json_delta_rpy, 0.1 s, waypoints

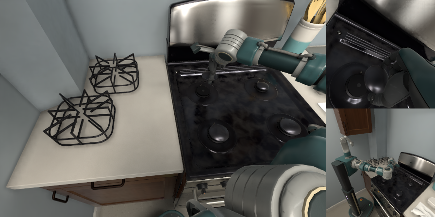R 471 -490 104, 0 1 -100, 76 -65 -1, 41, tips 16 9 124, 14 86 125, 6 45 63, -11 43 56, -22 42 51. Base. Head -31 52. Camera 117 -45 555, 53 -31 -79, -51 -86 0

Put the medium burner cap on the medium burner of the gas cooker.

{"arm": {"position": {"x": 0.9, "y": 10.0, "z": -38.0}, "grip": 0.27, "thumb": {"thumb_x": 0.2, "thumb_y": 11.7, "thumb_z": -0.7}, "index": {"index_x": 1.0, "index_y": -12.0, "index_z": -0.5}, "middle": {"middle_x": 0.0, "middle_y": -0.9, "middle_z": 0.9}, "ring": {"ring_x": 0.3, "ring_y": -0.2, "ring_z": 0.1}, "little": {"little_x": 0.9, "little_y": -0.4, "little_z": 0.6}}, "base": {"forward": 0.2, "left": 0.0, "turn_left": 0.0}, "head": {"pan": 0.5, "tilt": 0.0}}
